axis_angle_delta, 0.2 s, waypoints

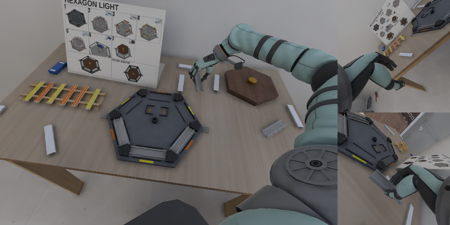R 516 -409 73, 5 3 -100, 42 91 5, 20, tips 12 23 105, 18 55 106, 4 56 105. L 371 300 171, 4 -2 -100, -87 50 -5, 41, tips 12 -12 104, 18 -66 106, 4 -66 105. Base. Head -28 45. Camera 137 -39 495, 52 -33 -79, -46 -88 7

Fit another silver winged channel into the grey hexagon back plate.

right position: -2.4 2.9 0.6; rotation: -0.02 -0.14 0.99 5.4; gripper: 0.5; thumb: 0.1 0.7 -0.2; index: 0.0 -0.5 -0.1; middle: 0.0 -0.2 -0.1
left position: 0.0 0.0 0.0; rotation: -0.96 -0.27 0.06 0.1; gripper: 4.2; thumb: 0.0 0.0 0.0; index: 0.0 0.1 0.0; middle: 0.0 -0.1 0.0
base: 0.0 0.0 0.0
head: 0.1 0.0
